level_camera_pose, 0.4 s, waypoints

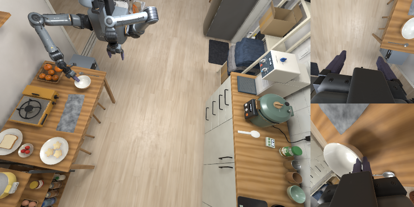R -669 1265 790, 33 93 -16, -84 37 40, 8. L -247 956 835, 0 100 0, -98 0 17, 94. Base. Camera 1342, 7 91 41, 100 -7 0
R333816447533593484416537540008 L438739459500600500402500517094 B500500500

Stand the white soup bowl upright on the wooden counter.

R301795456531593480422537552000
